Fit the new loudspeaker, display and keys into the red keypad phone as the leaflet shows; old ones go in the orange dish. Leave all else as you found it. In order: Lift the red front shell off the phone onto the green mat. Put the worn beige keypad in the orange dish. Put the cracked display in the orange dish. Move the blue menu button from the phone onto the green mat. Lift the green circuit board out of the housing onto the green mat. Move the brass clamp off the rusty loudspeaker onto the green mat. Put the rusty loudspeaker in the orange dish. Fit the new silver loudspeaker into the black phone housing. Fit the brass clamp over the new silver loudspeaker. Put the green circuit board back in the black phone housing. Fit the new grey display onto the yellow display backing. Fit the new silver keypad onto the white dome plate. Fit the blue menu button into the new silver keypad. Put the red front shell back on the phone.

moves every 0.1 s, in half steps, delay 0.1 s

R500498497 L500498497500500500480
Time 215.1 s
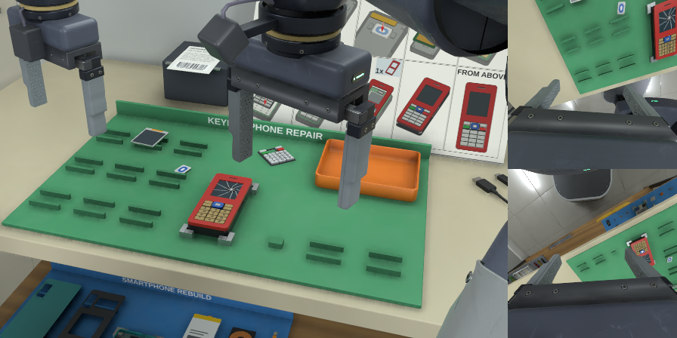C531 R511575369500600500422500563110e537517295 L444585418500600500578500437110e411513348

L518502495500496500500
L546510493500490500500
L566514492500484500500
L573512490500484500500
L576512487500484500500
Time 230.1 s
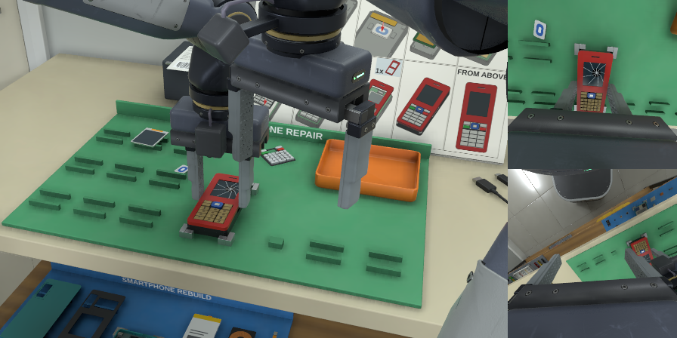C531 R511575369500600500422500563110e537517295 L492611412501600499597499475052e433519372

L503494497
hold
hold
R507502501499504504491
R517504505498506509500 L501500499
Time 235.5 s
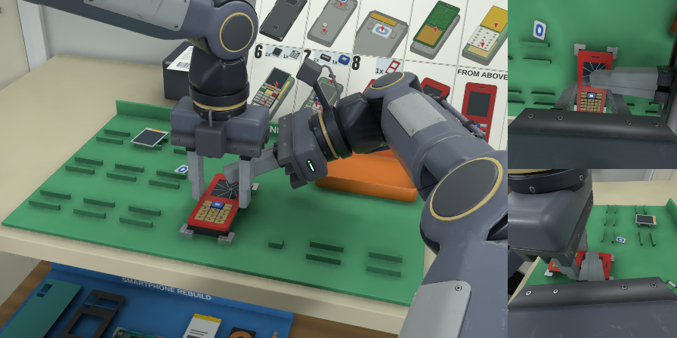C531 R493606419411545503504500600000e547566339 L492611412501600500597499475052e433519372

R500508497
R500508497
hold
hold
hold
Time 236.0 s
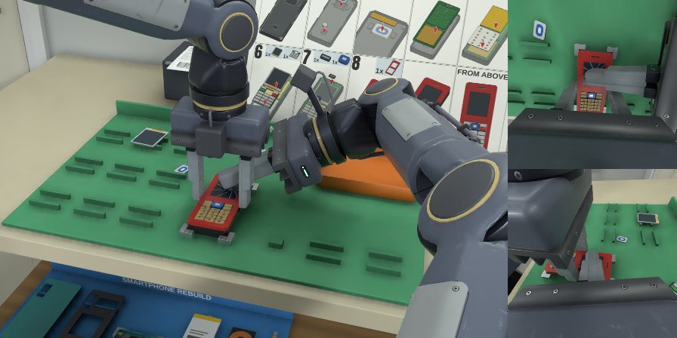C531 R492608419411545503504500600000e547566339 L492611412501600500597499475052e433519372

R501500499
R501502499
R500504497
R500504497
R500504497
R500504497
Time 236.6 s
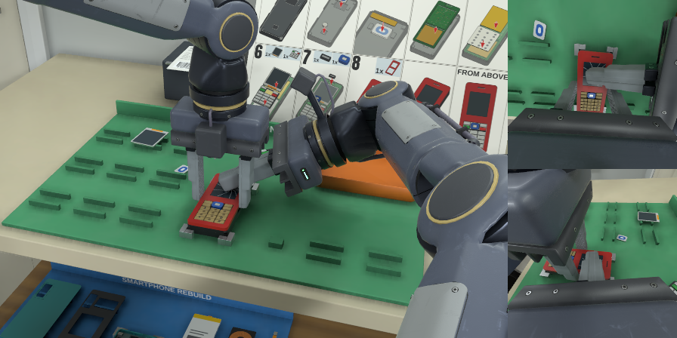C531 R492609419411545503504500600000e547567340 L492611412501600500597499475052e433519372

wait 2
L500496497
L501494496
L503492497
L501492499
L501490499
L501488499
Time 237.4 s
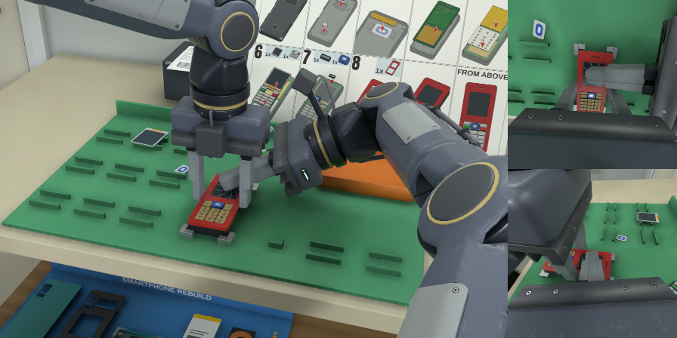C531 R492608419411545504504500600000e548567340 L492611412500600499597499475052e433519372

L501488499
hold
hold
hold
R498508496 L500492497
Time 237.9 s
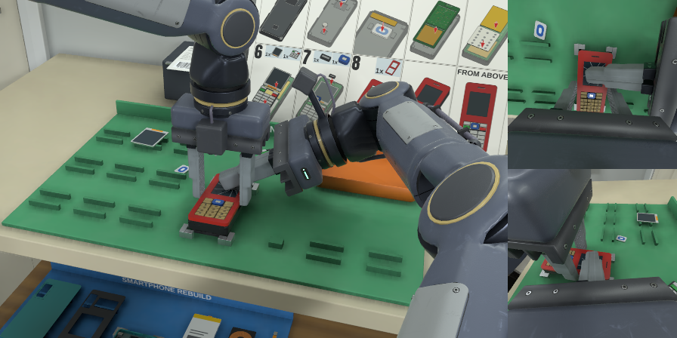C531 R492608419411545504504499600000e548567340 L492610412500600499597499475052e433519372

hold
R498508496
R498508496
R498510496
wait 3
R498508496
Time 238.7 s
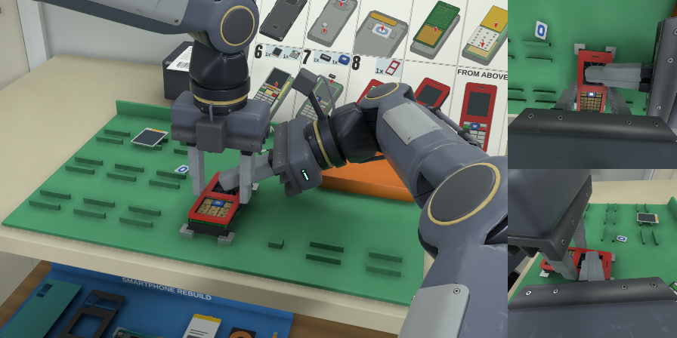C531 R492608419410544504504499600000e548567340 L492609412501600500597499475052e433519372

R498506496
R497504497
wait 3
R499504499
hold
R500504497
